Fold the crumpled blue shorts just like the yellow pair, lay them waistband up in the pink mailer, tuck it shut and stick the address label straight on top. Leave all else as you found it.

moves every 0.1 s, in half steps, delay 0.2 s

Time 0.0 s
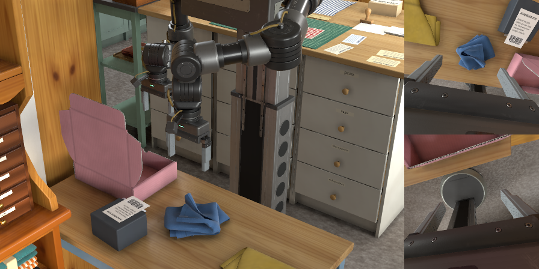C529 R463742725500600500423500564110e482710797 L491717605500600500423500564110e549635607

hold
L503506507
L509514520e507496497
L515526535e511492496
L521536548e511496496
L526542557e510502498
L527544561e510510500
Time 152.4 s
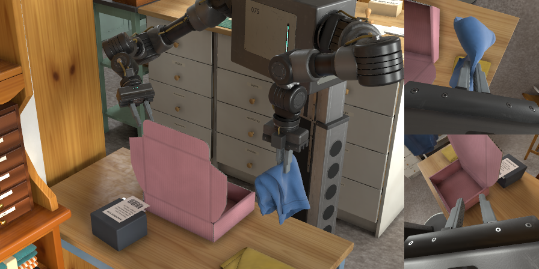C529 R457725676534557425409500458030e447703783 L554722601502600499579498438009e597630566

L479508517486498486500e400470531
L479508517488498486500e404482536
L479508517488498486500
L481508515488498486500
L481508515488498486500
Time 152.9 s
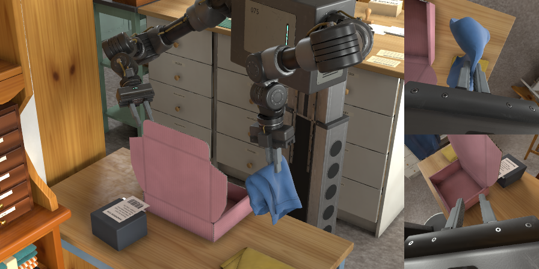C529 R457725676534557425409500458030e447703783 L549724605513598488578482441009e575624572

L479506517488498486500e417490552
L479506517488498486500e418484560
L479506517488498486500e427492556
L480506515488498486500e436506549
L480508513488498488500e440510550
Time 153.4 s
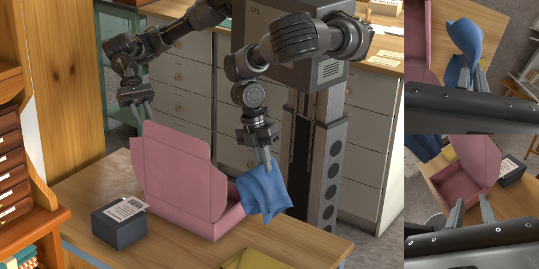C529 R457725676534557425409500458030e447703783 L544727609526594478576466445009e553622584

L480514515489500490500e441506554
L477516517493500491500e447504555
L475516518493500493500e454508548
L477516517495500493500e461516541
L479518517495500493500
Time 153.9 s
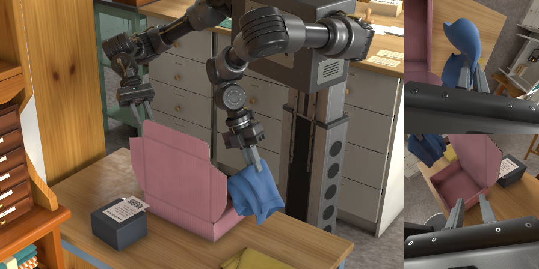C529 R457725676534557425409500458030e447703783 L538730613536588470573453449009e537624597

L479520517495500493500
L477520517493502493500
L477518517493502493500
L477518517493500493500
L479518517493500493500
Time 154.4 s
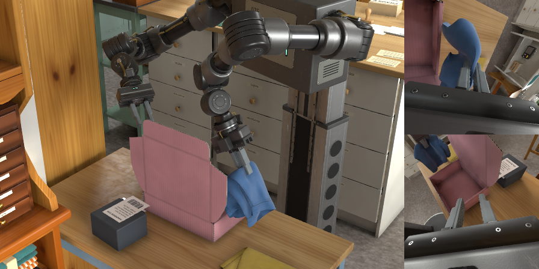C529 R457725676534557425409500458030e447703783 L532735617542584466569446452009e527630608

L479520517493500493500
L477520519493500493500
L477520519495500491500
L477520519495502493500
L479520519
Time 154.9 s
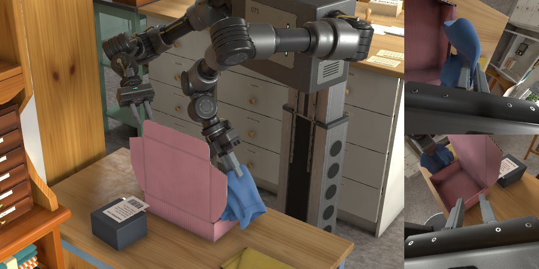C529 R457725676534557425409500458030e447703783 L525740622547579461565439455008e519637619

L479522517500500502500
L479524517503500505500
L477524517505500507500
L477526519505502509500
L475526518505502509500
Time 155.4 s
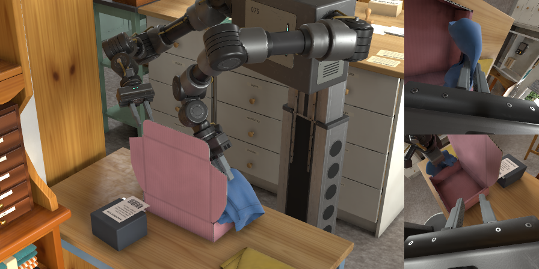C529 R457725676534557425409500458030e447703783 L519746627547579461565439455008e515644627

L475524516505500509500
L477526517505500509500
L477526517505500509500
L475524516503500509500
L480518515503500507500
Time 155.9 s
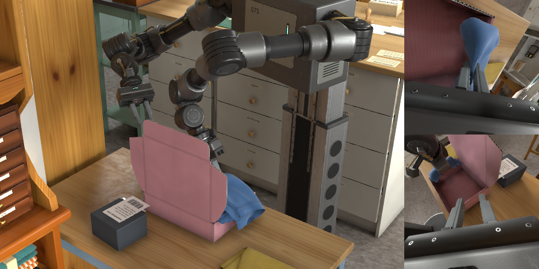C529 R457725676534557425409500458030e447703783 L513753631541584464569446452008e514649629

L486512512503502505500
L493506505
hold
hold
hold
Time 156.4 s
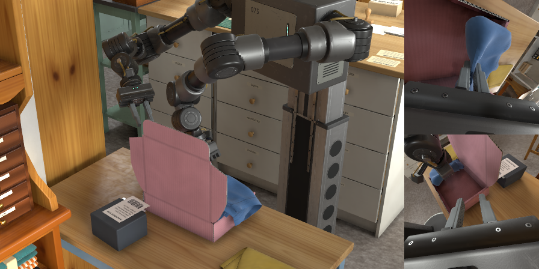C529 R457725676534557425409500458030e447703783 L509757634537586465571450450008e514652630

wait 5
L500504502
L497510504502500502500
L495518505501500504500
L493524505503500507500
L493526507503500507500e503524492
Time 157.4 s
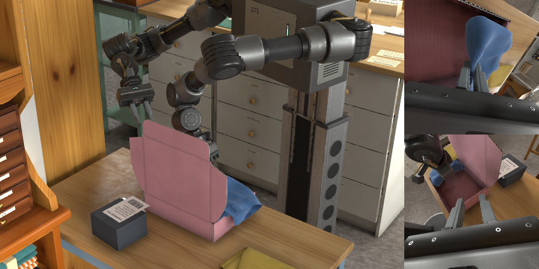C529 R457725676534557425409500458030e447703783 L509758634537587466571450450008e514652630

L493524507503500507500e503526490
L493524507503500507500e503530490
L493524507503502507500e505526491
L493522509503502507500
L489520508503500507500
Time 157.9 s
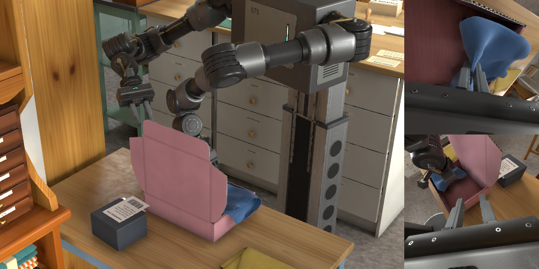C529 R457725676534557425409500458030e447703783 L507765636532589468574455449008e515658629

L484518512505500507500
L481516515507500509500
L480514515507500509500
L480514513507500509500e505514491
L480514515507500509500e505522491
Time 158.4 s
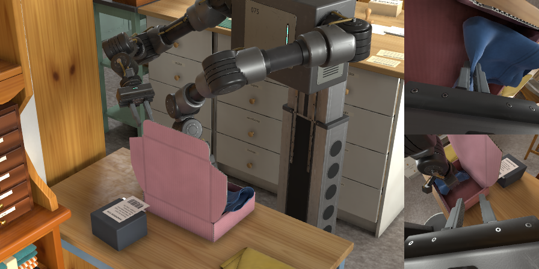C529 R457725676534557425409500458030e447703783 L503770639526592471576462447008e515663628

L481516515507500509500e505522493
L480512515507500509500e503514496
L479506517507500509500
L479504517505500509500
L479504519505500509500e502512498
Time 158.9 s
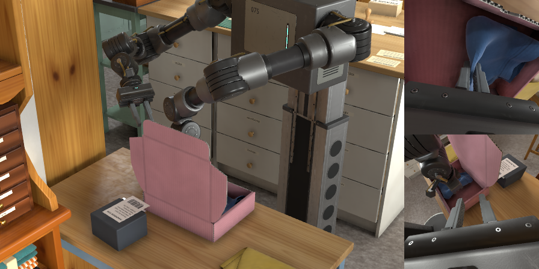C529 R457725676534557425409500458030e447703783 L498774643519595476578471445008e516667627

L477504519507500509500e505516493
L477504517507500509500e505516493
L477506517507500509500e505514495
L479504519507500509500e502516498
L482502513505500507500e502516498
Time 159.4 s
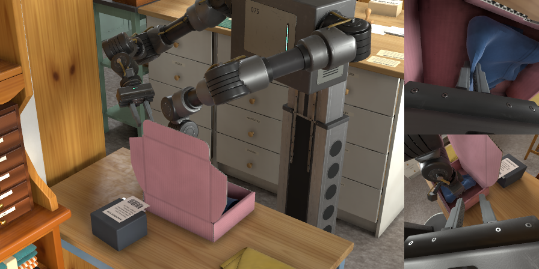C529 R457725676534557425409500458030e447703783 L492775647512598481580480444008e517669626

L486502510503500505500e505514497
hold
hold
hold
L500500500500500500532
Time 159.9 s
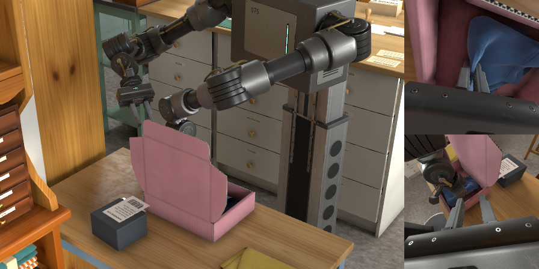C529 R457725676534557425409500458030e447703783 L488776650507599485581485443008e518673626

hold
hold
hold
hold
hold
L500500500
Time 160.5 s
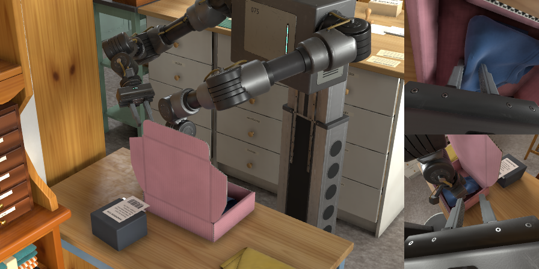C529 R457725676534557425409500458030e447703783 L488776650507599485581485443037e518673626

L497498504
L493494509
L490492511
L491492509
hold
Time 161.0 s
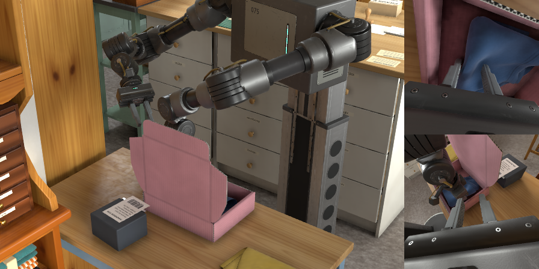C529 R457725676534557425409500458030e447703783 L487775651507599485581485443040e518673627

L498498500
hold
hold
L500488500501500504505
L500474502503500507500
L500460502505500507500
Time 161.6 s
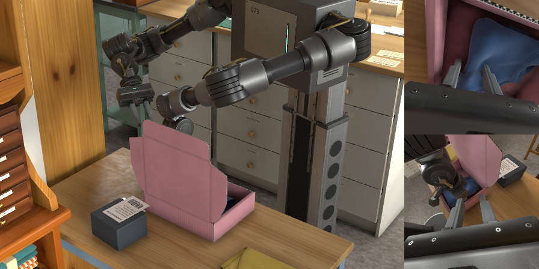C529 R457725676534557425409500458030e447703783 L486774652507599485581486443040e517672628

L502452502507498507500
L511450496507488507500
L522454489508476503500
L529456484508472501500
L529458484508472501500e519466454
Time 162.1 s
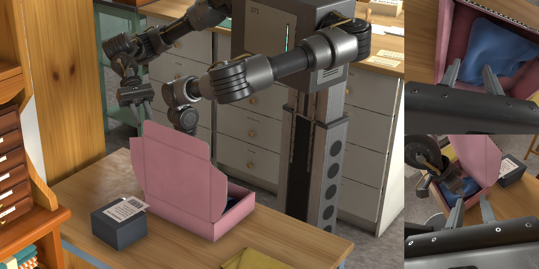C529 R457725676534557425409500458030e447703783 L487763652501599490585494448045e519665619

L529458484508472501500e518456458
L528458486508472501500e518460462
L528458486508472501500e522468461
Re500496500 L529460484508470501500e524464461
L525468484504470501500e519464470
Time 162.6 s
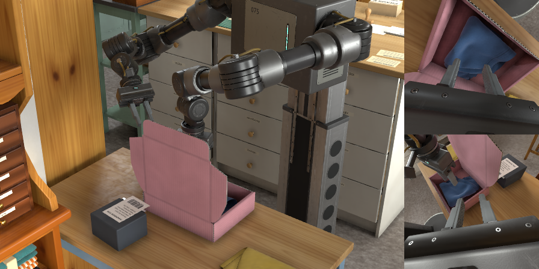C529 R457725676534557425409500458030e447703783 L494751648500600497596499472045e525656607

L523478483502470500500e516472476
Re500502498 L520482485500470498500e515484478
L520486485500470498500
L520488485500470500500
L519484483500470500500
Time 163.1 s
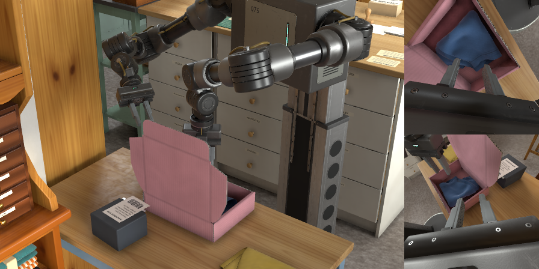C529 R457725676534557426409500458030e447703784 L501744644500600500600500499045e530648599

L521486483500470500500
L519486481500468500500e517480482
L519484483500470500500e514466488
L521486483500470498500e514470488
L520486485500470498500
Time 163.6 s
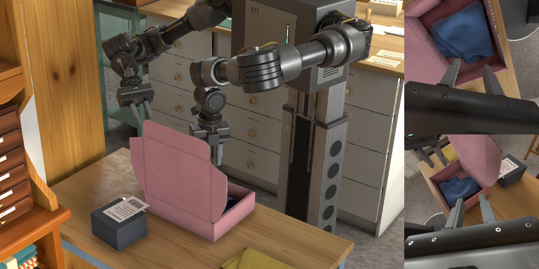C529 R457725676534557425409500458030e447703783 L505741640500600500597500525045e535646594

L519486485500470500500
L519488483500470500500
L519488483500468500500
L520486485500468500500
L520486487500470500500
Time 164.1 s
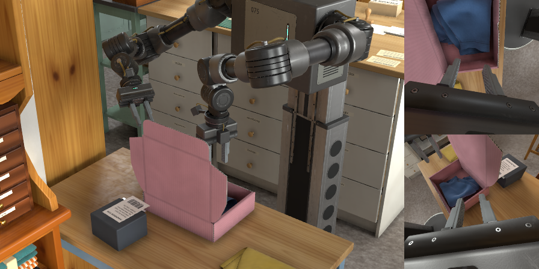C529 R457725676534557425409500458030e447703783 L511737635500600500585500553045e540642590

L516488486500476500500
L512492490500482500500
L507496493
hold
L500500500
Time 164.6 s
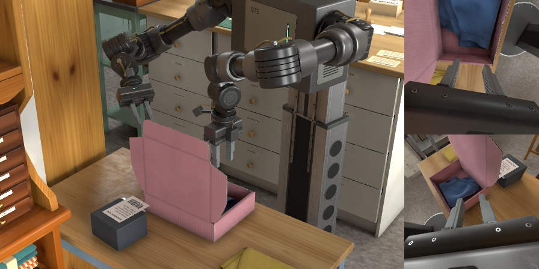C529 R457725676534557425409500458030e447703783 L515734632500600500571500571045e545640586

hold
hold
R500500500
Re502496500 L500502500e498496500
Re506492501 Le498494502
R500502500e508488501 Le498494500
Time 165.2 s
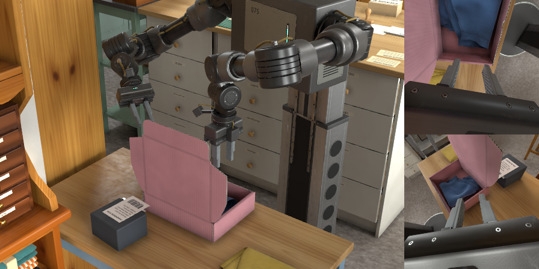C529 R457725676534557425409500458030e447703783 L516734632500600500571500571045e545640585

Re510484503 Le498496500
Re510482503 Le498496500
Re512480502 Le498494500
Re514478502 Le498494502
Re514476502 Le498492502
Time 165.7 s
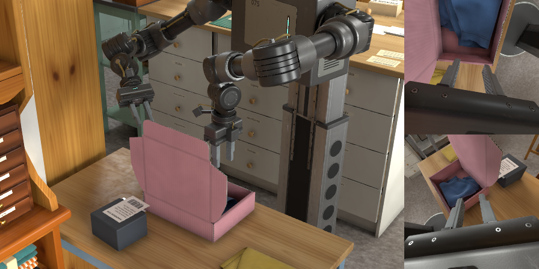C529 R457725676534557425409500458030e449700784 L515734632500600500571500571045e544638586

Re514476502 Le498492502
Re514474500 Le498492502
R502500500e514472500 Le500490502
Re514472500 Le500490502
Re512472498 Le499490504
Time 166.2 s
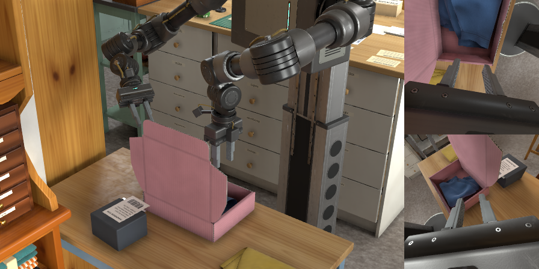C529 R457725676534557425409500458030e453693784 L515734632500600500571500571045e543636586

Re512472498 Le499490504
Re510474498 Le501490504
Re509476497 Le502492502
R500498500e509480497 L500498500e502492502
Re507484497 Le502494502
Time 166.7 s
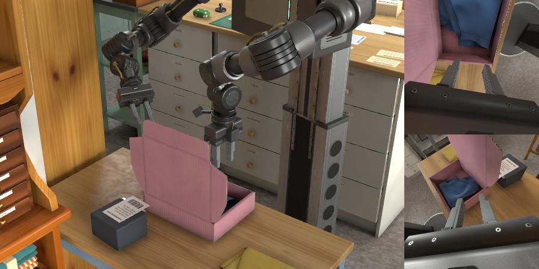C529 R457725676535557425409500458030e456686784 L515734632500600500571500571045e543634587

hold
Re502492500 Le502496500
hold
L500498500
hold
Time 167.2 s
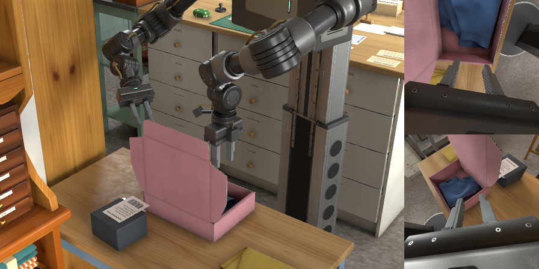C529 R457725676534557425409500458030e457682783 L515734632500600500571500571045e543633588

hold
hold
R498498498500500500515 L505498495505498505500
R497498493 L512496488509496509500
R494498487498498500500 L521492479514494516500
R492496485496496499500 L524490473519494521500
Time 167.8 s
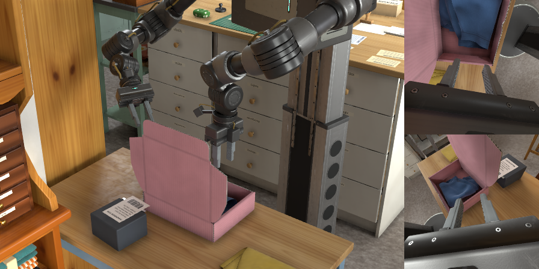C529 R456725676534557425409500458042e457682783 L516734631498600502570500571045e544633587

R491498482496496497500 L527490470521494523500
R492500485 L525490469521492523500
R490498486496498499500 L523488471521492523500
R490496486496496499500 L523488471519492523500
R488498484496496497500 L525488471519494523500
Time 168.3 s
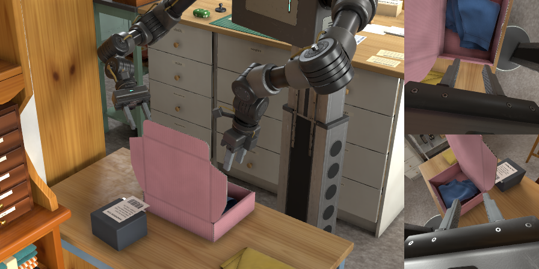C529 R454725671537555425410500456045e456682779 L522732624478596517565501576045e570635572

R490498484 L523488471521494523500e616504481
R490500484498498498500 L523486469521492523500
R490500484496496499500 L525486469521492523500
R490500484496496499500 L523486469519492523500
R492500485496498497500 L515488468519490523500
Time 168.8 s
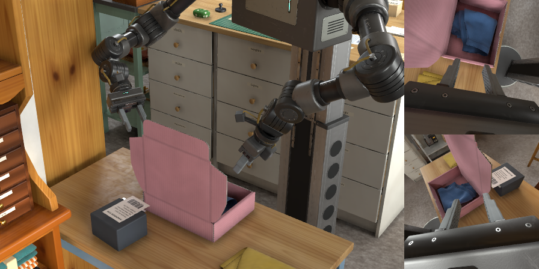C529 R451724667540552425412500453045e454681773 L528728616458585531560501580045e601637566

R493498481496498497500 L503492466517488523500
R493500479496496497500 L491496466513484524500
R493502477496496497500 L483498465511482524500
R493502477496496497500 L481498465513482522500
R493502477496496497500 L481496465513482522500
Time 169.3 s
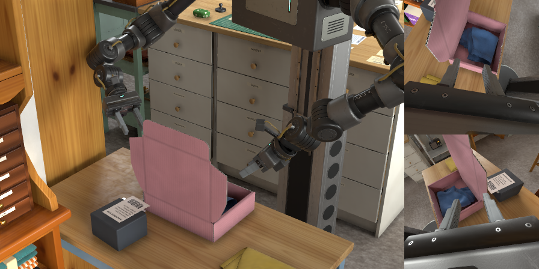C529 R449724662544548424413500450045e452680767 L530726607437569536551501586045e621639568

R491500476496498499500 L483498465511482524500
R494500475494498499500 L485498465511482524500
R495500477494496497500 L485498465511482524500
R495502481 L486498472509486520500
R494500487 L491498482506490513500
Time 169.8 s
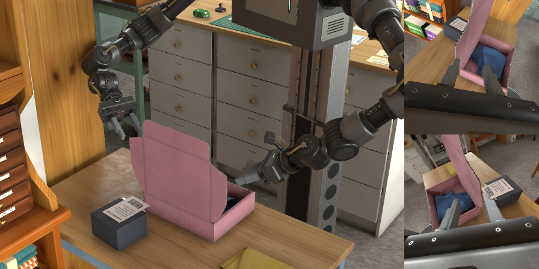C529 R448725656547545423415500448045e451679758 L526725599421553532538501593045e626645571

R497500493 L493498491503494507500
R498500500498500500500
hold
hold
hold
